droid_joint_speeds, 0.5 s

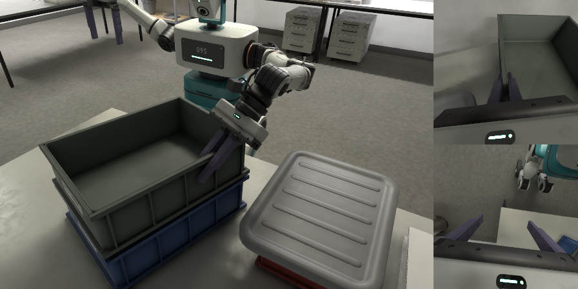R joints 157 53 -117 95 -49 115 -138, 344 -312 301, 0 0 -100, 0 100 0, 128. L joints 103 43 -83 43 -75 66 -16, 738 383 203, 65 -31 -69, -29 -94 15, 13. Torso joints 205. Camera 1174 689 651, -71 -42 -57, -52 86 1

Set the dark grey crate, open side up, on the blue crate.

[0.00, -0.01, 0.00, -0.01, 0.00, 0.00, 0.00, 0.00, 0.07, 0.06, -0.24, 0.19, -0.03, -0.16, 0.05, 1.00, -0.002]
